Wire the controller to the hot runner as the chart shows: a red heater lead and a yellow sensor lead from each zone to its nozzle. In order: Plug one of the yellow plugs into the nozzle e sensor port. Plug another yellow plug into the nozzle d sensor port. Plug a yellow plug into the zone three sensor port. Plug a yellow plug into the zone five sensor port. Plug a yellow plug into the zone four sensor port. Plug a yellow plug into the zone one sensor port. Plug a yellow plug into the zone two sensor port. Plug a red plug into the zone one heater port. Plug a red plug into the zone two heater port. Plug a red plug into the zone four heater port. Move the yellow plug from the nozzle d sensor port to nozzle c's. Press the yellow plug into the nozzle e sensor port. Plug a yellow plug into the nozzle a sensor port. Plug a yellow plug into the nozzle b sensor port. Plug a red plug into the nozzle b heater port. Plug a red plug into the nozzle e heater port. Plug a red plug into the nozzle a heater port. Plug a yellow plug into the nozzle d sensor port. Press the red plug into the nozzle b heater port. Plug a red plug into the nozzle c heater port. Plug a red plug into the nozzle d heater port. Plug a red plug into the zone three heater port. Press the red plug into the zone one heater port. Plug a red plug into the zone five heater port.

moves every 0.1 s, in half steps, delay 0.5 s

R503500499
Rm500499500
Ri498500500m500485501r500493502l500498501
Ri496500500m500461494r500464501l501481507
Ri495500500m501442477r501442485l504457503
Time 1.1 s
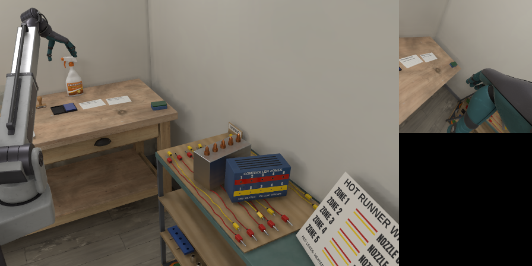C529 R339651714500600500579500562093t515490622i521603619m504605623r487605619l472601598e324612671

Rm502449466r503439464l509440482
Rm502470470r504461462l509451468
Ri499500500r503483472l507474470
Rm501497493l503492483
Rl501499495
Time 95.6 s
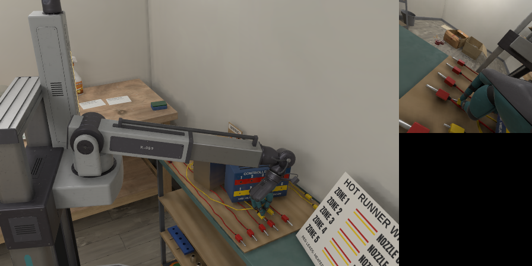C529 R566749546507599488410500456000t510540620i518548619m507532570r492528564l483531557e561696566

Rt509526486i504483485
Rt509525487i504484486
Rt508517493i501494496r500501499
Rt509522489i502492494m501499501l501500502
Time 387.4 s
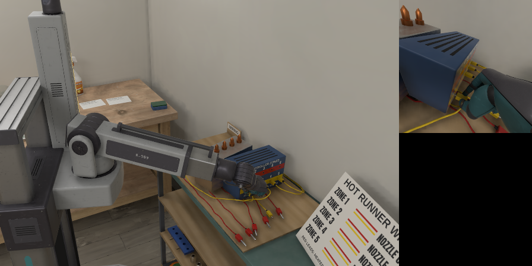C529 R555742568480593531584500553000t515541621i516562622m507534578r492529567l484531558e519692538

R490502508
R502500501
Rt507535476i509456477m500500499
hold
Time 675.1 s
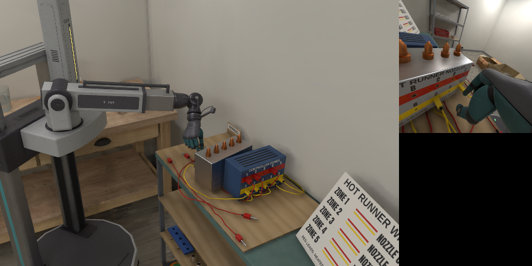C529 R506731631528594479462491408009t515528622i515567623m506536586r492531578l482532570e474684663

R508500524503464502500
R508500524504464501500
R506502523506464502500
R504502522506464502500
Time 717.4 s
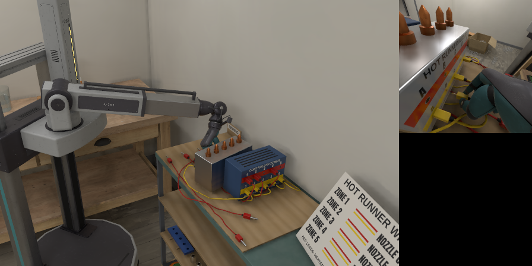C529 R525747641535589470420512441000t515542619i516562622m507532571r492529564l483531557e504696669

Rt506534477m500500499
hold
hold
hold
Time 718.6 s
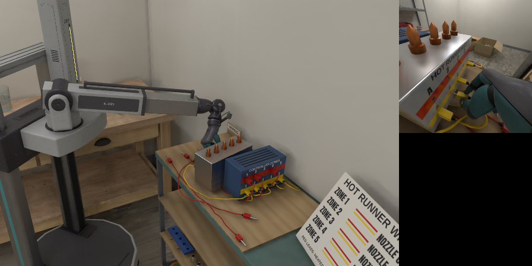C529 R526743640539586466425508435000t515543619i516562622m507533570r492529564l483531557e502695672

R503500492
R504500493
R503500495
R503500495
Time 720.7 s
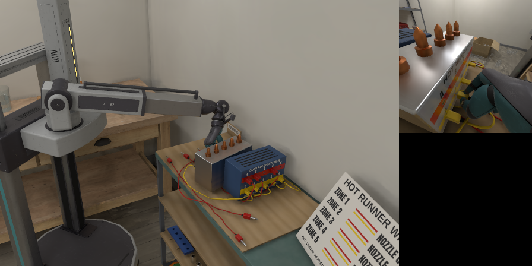C529 R529743638537586465422508439000t515544619i516562622m507533570r492529564l483531557e507695670

R509500494t507531480i509456477
hold
hold
hold
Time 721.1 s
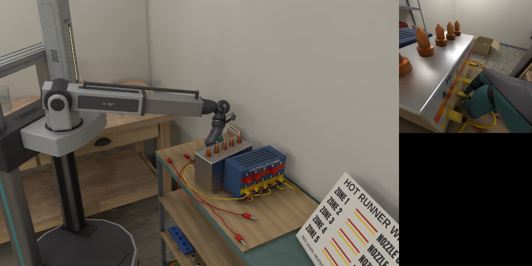C529 R530743638537586465421509439000t515545619i516563622m507533570r492529564l483531557e508695669

R502502497
R498502499
R496502502
R495500504
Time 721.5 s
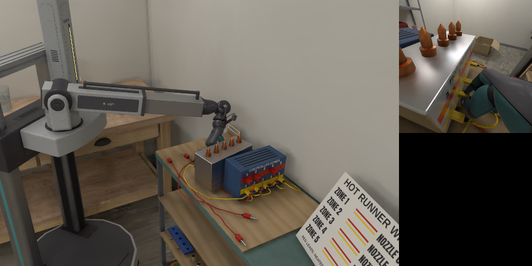C529 R531743637537586465421509439000t514546618i515564622m507533570r492529564l483531557e508695669

R495500504
hold
hold
hold
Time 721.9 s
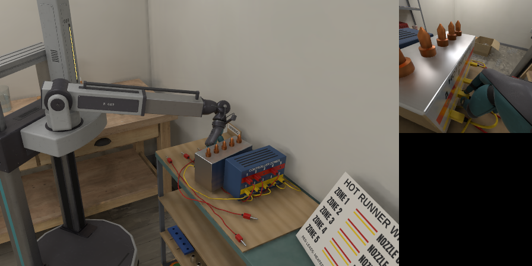C529 R530743637537586465421509439000t514546619i516564622m507533570r492529564l483531557e508695669

hold
R497500501t503517491i503476492r500500499
R500500500t499500500i499500500r500500499l499500500
R500500500t500500499i501501500r499500500l500500499
Rt500499500i501501500r499500500l501500500
Ri501500500r500500501l501500500
Rt500499500r501500500
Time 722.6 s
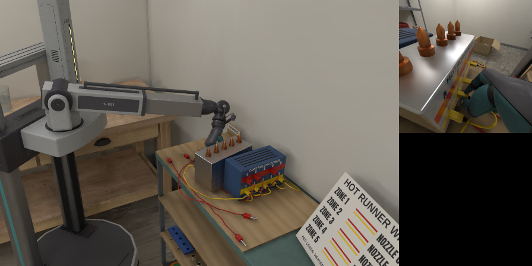C529 R530743637538586465422509438000t516545619i516563622m507533570r492529564l483531557e507695669

Rt500497500i500502500
Ri500502500
R498496499
R492484504t500497501m500500503r499500503l500500503
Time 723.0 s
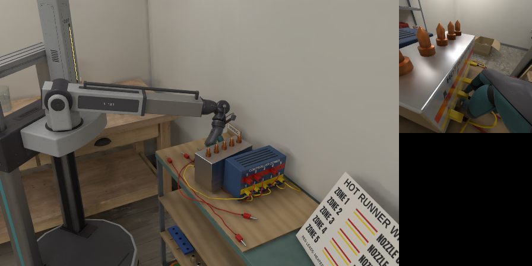C529 R530743638538586465422509438000t516543619i516566623m507533570r492529564l482531556e507695669

R486470510500498500500t500492501i499501500m500499507r499501505l500500505
R484464513501490503500t500490502m500502508r499501505l499501510
R484466513501478506500i499500500m500501506l500500506
R487468513500470507500i499499500m499504507r500500506l500500506
R491472513502468508500i500498500m499502508r500500505l500500505
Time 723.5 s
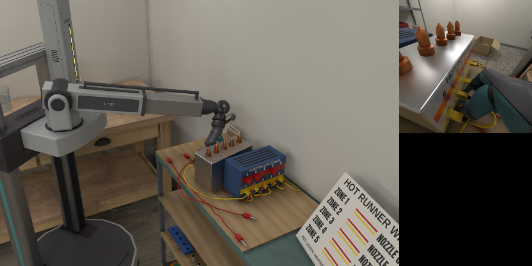C529 R530743638538586465422509439000t516540620i516568623m507533570r493529564l483531556e507695669

R495476511502466508500i500498500m500502507r499500505
R496480509502466508500i500498500r499501503
R496486509502466508500t500499500m500501502l500501502
R496490509502466508500t500497500i500501500r500501501
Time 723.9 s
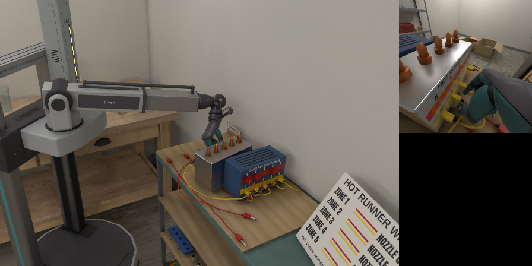C529 R527736641539587468427508432005t515531621i515569623m507533578r492530570l482531564e501689672

R496494509501466506500i500502500l501501502
R496498509499466504500
R496500509498466503500
R496500509499466502500l500501501
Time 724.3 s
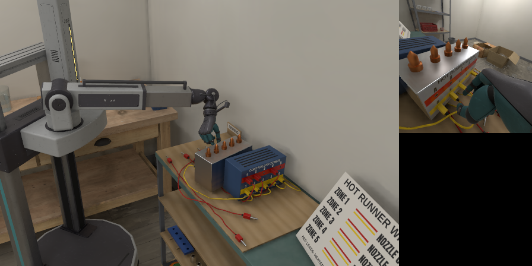C529 R525730644540590479446504416007t515530622i515567623m507536586r491530577l482531568e493683673

R496500509499464502500
R496500509499464502500
R498500511499466502500
R499500509498466503500
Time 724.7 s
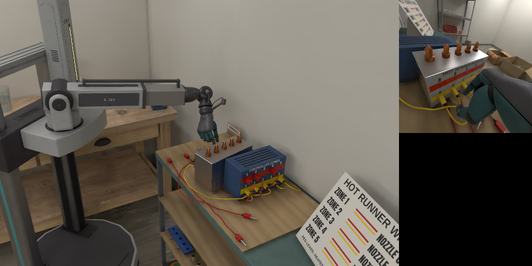C529 R524729647539592490470502405010t515527622i515568623m506536586r491531578l482532570e486682673

R499500509499466504500
R499500509501464503500
R499500509499466502500
R499500509499466502500
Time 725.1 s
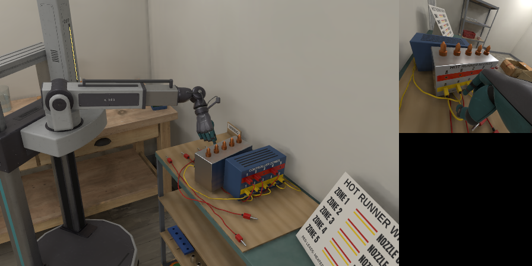C529 R523729650538592499496501400011t515527622i515568623m506536587r491531578l482532570e478682672

R500500507499466502500
R498500506499466502500
R498502506502464501500
R499504509502464501500
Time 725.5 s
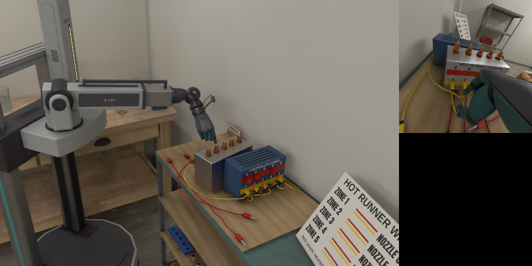C529 R523729653535593507519500402011t515527622i515568623m506536587r491531578l482532570e472681669

R499504509500466500500
R500504507500466500500
R500506507499466502500
R499508509499466502500
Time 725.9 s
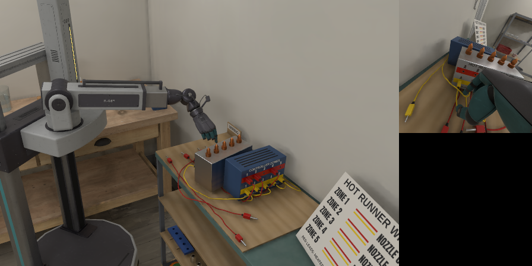C529 R522730656530594515547499412011t515527622i515568623m506536587r491531578l482532570e467681665

R499508509500464500500
R500510507500464500500
R500510507499464502500
R500510507499466502500
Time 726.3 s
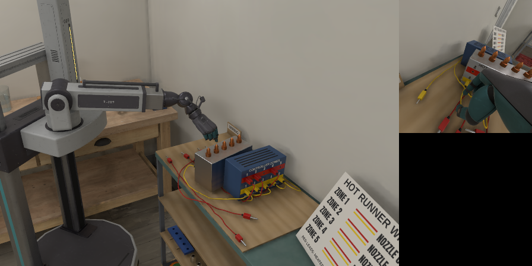C529 R522731659524594522569499428011t515527622i515568623m506536587r491531578l482532570e463682660

R501510506502466501500
R499510504502464501500
R499510504500464500500
R499510504500464500500
